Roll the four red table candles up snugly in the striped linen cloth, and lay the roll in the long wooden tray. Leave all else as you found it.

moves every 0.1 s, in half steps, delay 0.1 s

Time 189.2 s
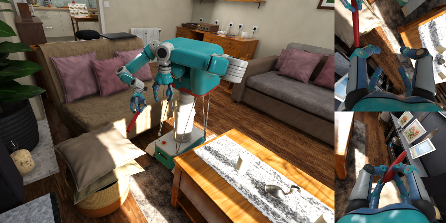C532 R472636469515537408402517490016t500485622i515500623m500515623r485500622e431622578 L506598444500600499559501581059t500536623i536500623m500464623r463500623e579557425

Ri469503477m501469478r528503482
Ri469503477m501469478r528503482
Ri469503476m501469477r528503481
Ri469503476m501469477r528503481
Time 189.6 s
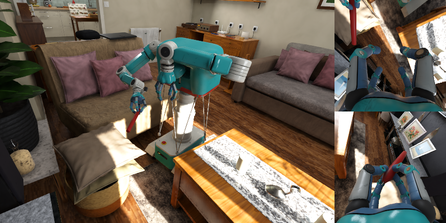C532 R472636469515537408402517491016t500485622i515500623m500515623r485500622e431622578 L509597445500600499556501583059t500536623i536500623m500464623r463500623e582556425

Rt500516491i469503477m501469477r528503482 L503504499
Ri469503477m501469477r527503482
Ri469503477m501469477r527503482 L503504499
Ri469503476m501469477r527503482
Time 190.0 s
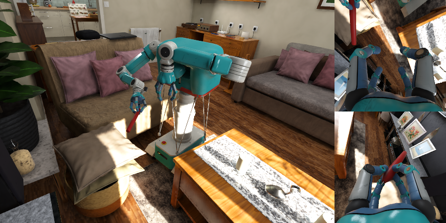C532 R472636469515537408402517491016t500485622i515500623m500515622r485500622e431622578 L509597445500600499556501583059t500536623i536500623m500464623r463500623e582556425

Ri469503476m501469477r527503482
Ri469503476m501469477r527503482
R504504501503500499500i469503477m501470477r527503482
R511512511511502487500i469503477m501470477r527503482e500510528
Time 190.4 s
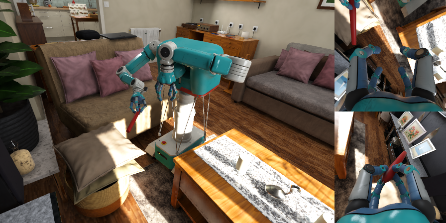C532 R472636469515537408402518491016t500485622i515500623m500515622r485500622e431622578 L509597445500600499556501583059t500536623i536500623m500464623r463500623e582556425

R519520518519504477500i469503476m501469477r527503482e502512529
R522522521523504474500i469503476m501470477r527503482e497504525
R520522521525504473500i469503476m501470477r527503482
R520522521525506473500i470503477m501470477r527503482
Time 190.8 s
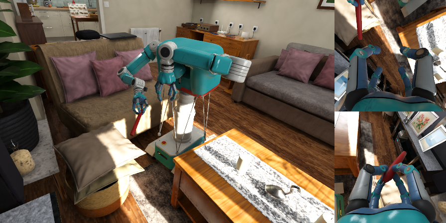C532 R475641473520547414406535497016t500485622i514500623m500515622r485500622e432624579 L509597445500600499556501583059t500536623i536500623m500464623r463500623e582556425

R520522521526506476500i470503477m501470477r527503482
R522522526528506477500i470503477m501470477r527503482
R523522530528506478500i470503477m501470477r527503482
R523522530528506478500i470503477m501470477r527503482
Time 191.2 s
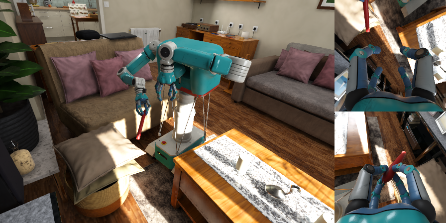C532 R479645478526558423413549508016t500485622i514500622m500515622r485500622e432624578 L509597445500600499556501583059t500536623i536500623m500464623r463500623e582556425

R521520529528508478500i470503477m501470477r527503482
R514520529529510481500i470503477m501470477r527503482
R507520531529512486500i470503477m501470477r527503482
R500518534530516490500i470503477m501470477r527503482e482486523
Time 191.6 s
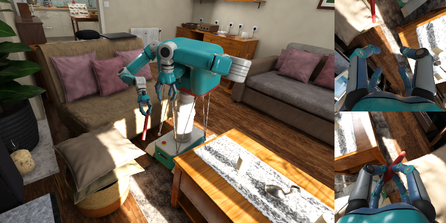C532 R483650485531569435423559525016t500485622i514500622m500515622r485500622e433625579 L509597445500600499556501583059t500536623i536500623m500464623r463500623e582556425

R495518536530520494500i470503477m501470477r527503482e478482524 L503502499
R491518535529522496500i470503477m501470477r527503482e482488525
R493518536530520494500i470503477m501470477r527503482
R492516538530520494500i470503477m501470477r527503482
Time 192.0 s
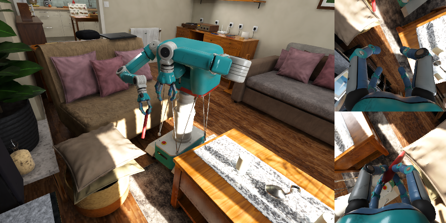C532 R481654494527582449434554552016t500485622i514500622m500515622r485500622e431622579 L509597445500600499556501583059t500536623i536500623m500464623r463500623e582556425

R489516539527522497500t500517490i470503477m501470477r527503482
R485514539525526501500i470503477m501470478r527503482
R482512540526526504500i470503477m501470478r527503482
R480510540526526504500i470503477m501470478r527503482
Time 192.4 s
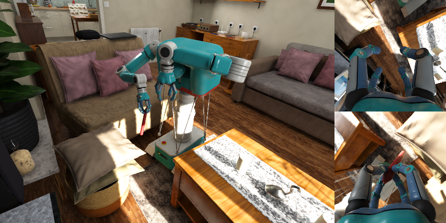C532 R478657503520591463446542573016t500485622i514500622m500515622r485500622e430622580 L509597445500600499556501583059t500536623i536500623m500464623r463500623e582556425

R480508540525526503500i470503477m501470478r527503482
R480508540525526503500i470503477m501470478r527503482
R480506540526526504500i470503477m501470478r527503482
R478502541523528507500i470503477m501470478r527503482
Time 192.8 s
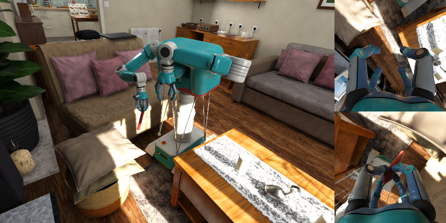C532 R473659512513596475459528587015t500485622i514500622m500514622r485500622e429621581 L509597445500600499556501583059t500536623i536500623m500464623r463500623e582556425

R476498545520528510500i470503477m501470478r527503482
R478496545520528510500i470503477m501470478r527503482
R479494543522528510500i470503477m501470478r527503482e478478528
R480498541521528512500i470503477m501470478r527503482e473466526
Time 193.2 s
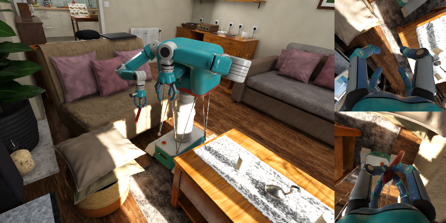C532 R467659523502600492480509598015t500485622i514500622m500514622r485500622e428620583 L509597445500600499556501583059t500536623i536500623m500464623r463500623e582556425

R483506538517526511500i470503477m501470478r527503482e472464528
R488526536514520508500i470503477m501470478r527503482e474468533
R493548534511516504500i470503477m501470478r527503482e484488541
R499570530507510505500i470503477m501470478r527503482e498514551
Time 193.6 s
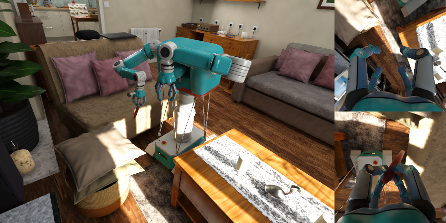C532 R463661531495600503496497600015t500485622i514500622m500514622r485500622e424613583 L509597445500600499556501583059t500536623i536500623m500464623r463500623e582556425

R506590528i470503477m501470478r527503482
R511600526i470503477m501470478r527503482
R513604527500500500500i470503477m501471478r527503482
R513606528i470503477m501471478r527503482
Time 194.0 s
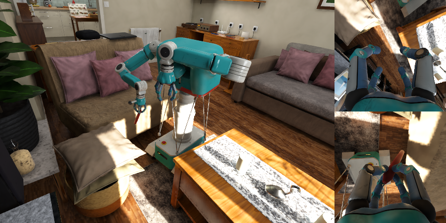C532 R464679537494600507501493600015t500485622i514500622m500514622r485500622e426620590 L509597445500600499556501583059t500536623i536500623m500464623r463500623e582556425

R509596527i470503477m501471478r527503482
R506556517i470503478m501471479r527503482
R502518505i470503478m501471479r527503482
Ri470503478m501471479r527503482
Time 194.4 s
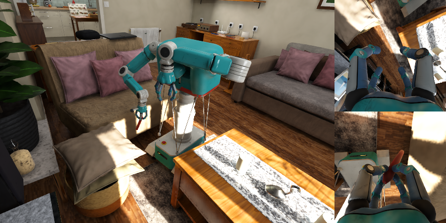C532 R465698543494600507501493600015t500485622i514500622m500514622r485500622e431627595 L509597445500600499556501583059t500536623i536500623m500464623r463500623e582556425

Ri470503478m501471479r527503482
Ri470503478m501471479r528503482
R503500499i470503478m501471479r528503482
Ri470503478m501471479r528503482
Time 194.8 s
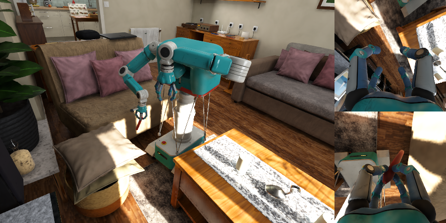C532 R465698543494600507501494600015t500485622i514500622m500514622r485500622e431627595 L509597445500600499556501583059t500536623i536500623m500464623r463500623e582556425

R503498499i470503478m501471479r528503482
Ri470503478m501471479r528503482
R501500498i470503478m501471479r528503482
Ri470503478m501471479r528503482
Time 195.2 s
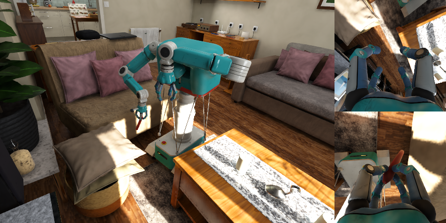C532 R465698543494600506501494600015t500485622i514500622m500514622r485500622e431627595 L509597445500600499556501583059t500536623i536500623m500464623r463500623e582556425

Ri470503478m501471479r528503482
Ri470503478m501471480r528503482e483480504
Ri470503478m501471480r528503482e470458484
Ri470503478m501471480r528503482e463444473 L503502499502500501500
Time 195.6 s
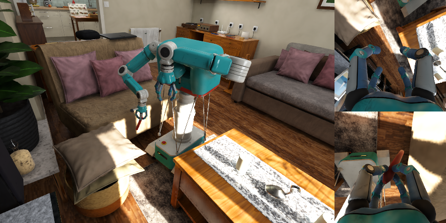C532 R465698543494600506501494600015t500485622i514500622m500514622r485500622e430626594 L509597445500600499556501583059t500536623i536500623m500464623r463500623e582556425

Ri470503477m501471479r528503481e465442467
R503502499i470503477m501471479r528503481e471442465
Ri470503478m501471480r528503482e476442463
Ri470503478m501471480r528503482e479442460
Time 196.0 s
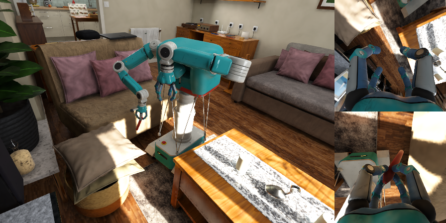C532 R465698542494600506501494600015t500485622i514500622m500514622r485500622e424614583 L509597445500600500556500583059t500536623i536500623m500464623r463500623e582556425

Ri471503478m501471479r528503481e483444459
Ri471503478m501471479r528503481e491444458
Ri471503478m501471479r528503481e496444455
Ri471503478m501472479r528503481e501446453
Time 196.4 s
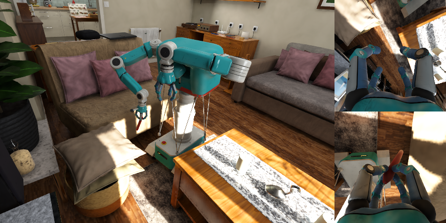C532 R465698542494600506501494600015t500485622i514500622m500514622r485500622e422602571 L509597445500600500556500583059t500536623i536500623m500464623r463500623e582556425

Ri471503478m501472479r528503481e503454458
Ri471503478m501472479r528503481
Ri471503478m501472480r528503481
R502500501i471503478m501472480r528503481
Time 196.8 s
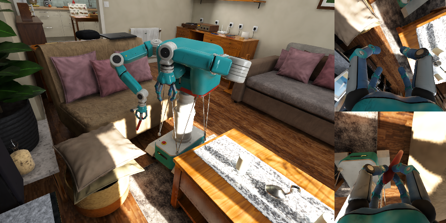C532 R465698543494600506501494600015t500485622i514500622m500514622r485500622e424594560 L509597445500600500556500583059t500536623i536500623m500464623r463500623e582556425

Ri471503478m501472480r528503481
Ri471503478m501472480r528503481
Ri471503478m501472480r528503481 L503504499
R503506499t500518489i471503478m501472480r528503481e487514527 L502512501
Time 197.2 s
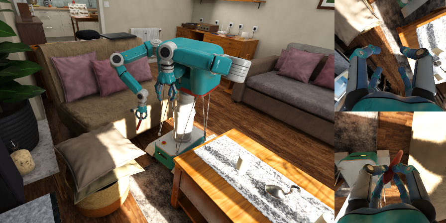C532 R465698543494600507501494600015t500485622i514500622m500514622r485500622e424594560 L509597445500600500556500583059t500536623i536500623m500464623r463500623e582556425

R503516499i471503479m501472480r528503481e482536540 L502522501e463522501
R502528501i471503479m501472480r528503481e478552545 L500532500e462540498
R502538501i471503479m501472480r528503481e479562543 L501540498501500498500e461550496
R503546499501500498500i471503479m501472480r528503481e482570542 L503546499e463554496
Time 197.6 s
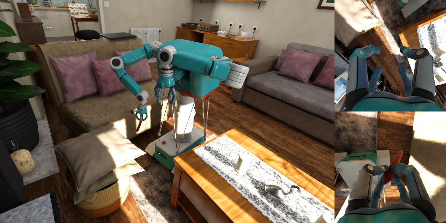C532 R466702543494600507501493600015t500485622i514500622m500514622r485500622e423601564 L509603445500600500556500583059t500536623i536500623m500464623r463500623e581562424

R503552499i471503479m501472480r528503481e484576541 L503554499e464558495
R502552501i471503479m501472480r528503481e488574538 L503554499e466558493
R502546501i471503479r528503481e488564532 L503548499e465552495
R500542500i471503479r528503481e487558527 L503542499e465546495
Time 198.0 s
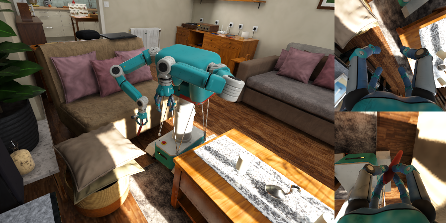C532 R466713543495600507501493600015t500485622i514500622m500514622r485500622e420617569 L508614445501600500556499583059t500536623i536500623m500464623r463500623e579575422

R503546499i471503479r528503481e489562528 L503546499e465550495
R502544501502500501500i471503479r528503481e490558526 L503544499e465548495
R502538501i471503479r528503481e489552524 L503540499e465544495
R502540501i471503479r528503481e488554525 L503542499e465544495
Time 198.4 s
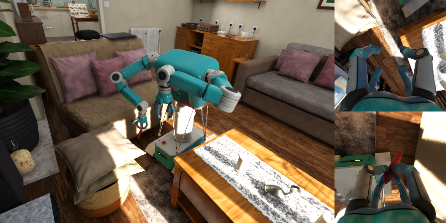C532 R466723543495600508501492600015t500485622i514500622m500514622r485500622e419631572 L508623445501600500556500583059t500536623i536500623m500464623r463500623e578587420

R502540501i471503479r528503481e488554525 L502544501e464546495
R503540499i471503479m500472481r528503481e489554524 L503542499e464546495
R503540499i471503479r528503481e490554522 L504540500502500501500e465546495
R501542498i471503479r528503481e489554524 L503542499e464546495
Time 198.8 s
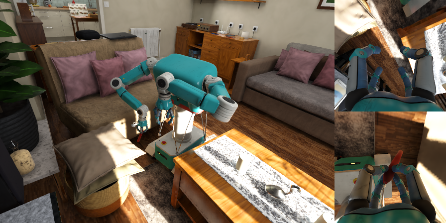C532 R466732543495600508501492600015t500485622i514500622m500514622r485500622e418643574 L509632445501600500556499583059t500536623i536500623m500464623r463500623e576598418

R500542500i471503479r528503480e491554524 L503542499e462546494
R502542501i471503479r528503480e491554524 L503544499e462548494
R503540499i471503479r528503480e491554522 L502542501e462548494
R501540498i471503479r528503481e493554523 L502542501e462548494
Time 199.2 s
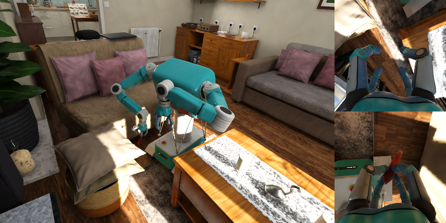C532 R466741543495600508501492600015t500485622i514500622m500514622r485500622e417656576 L508641445501600501556499583059t500536623i536500623m500464623r463500623e575610415

R500538500i471503479r528503481e493552525 L504540500e462544494
R502540501i472503480r528503481e493554525 L504540500e462546494
R503540499i472503480r528503481e495556524 L503540499e460548493
R501538498499500502500i472503480r528503481e496556526 L503540499e460548493
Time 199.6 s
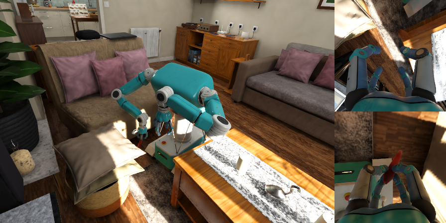C532 R466748543495600508501492600015t500485622i514500622m500514622r485500622e416669579 L509649445501600501556499583059t500536623i536500623m500464623r463500623e573621413

R499534497i472503480r528503481e496554528 L502534501e457544494
R499526497i472503480r528503481e494550526 L502526501499500502500e455540494
R499516497499500502500i472503480r528503481e496536526 L504516500e458530497
R501506498i472503480r528503481e501518526 L504506500e465512502
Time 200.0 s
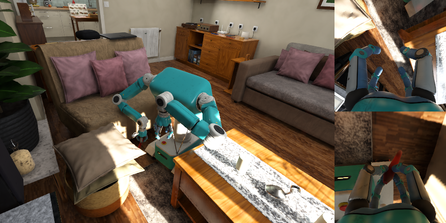C532 R465756543494600507501493600015t500485622i514500622m500514622r485500622e416682582 L509656445500600500556500583059t500536623i536500623m500464623r463500623e570632411

R501502498i472503480r528503481e500502522 Le469498503
Ri472503480r528503481 L503504499500500500500
Ri472503480r528503481
Ri472503480r528503481
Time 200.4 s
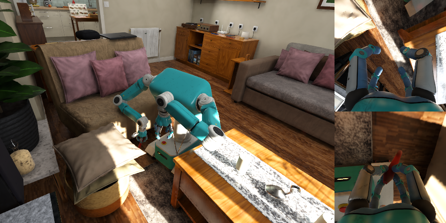C532 R465756542494600507501493600015t500485622i514500622m500514622r485500622e417685583 L509656445500600500556500583059t500536623i536500623m500464623r463500623e569634411

Ri472502480r528503481
Ri472502480r528503480e484478492
Ri472502480r528503480e472458468
Ri472502480r528503480e470450454
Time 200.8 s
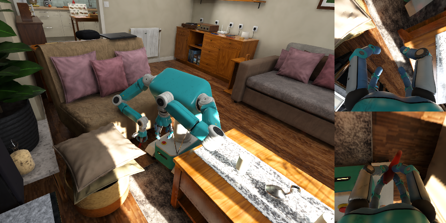C532 R465756542494600507501493600015t500485622i514500622m500514622r485500622e416683581 L509656445500600500556500583059t500536623i536500623m500464623r463500623e569634411

Ri472502480m500473481r528502480e476450452
Ri472502480r528502480e481450450
Ri472502480r528502480e484448447
R500500500500500500500i472502480r528502480e491450445
